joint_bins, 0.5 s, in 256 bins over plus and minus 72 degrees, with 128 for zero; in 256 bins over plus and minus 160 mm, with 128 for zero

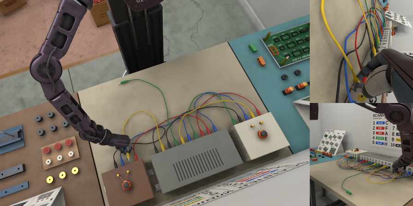R joints 56 56 -107 66 11 25 3, 508 -306 42, 61 -6 -79, 9 100 0, 1, tips 13 29 104, 13 49 106, 5 37 56, -8 35 50, -18 34 46. Torso joints 793. Base. Camera 696 -214 965, -34 11 -93, 42 91 -5

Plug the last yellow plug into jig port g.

131 125 123 121 124 137 131 0 128 128 128 128 128 128 128 128 128 128 128 128 128 128 128 128 128 128 128
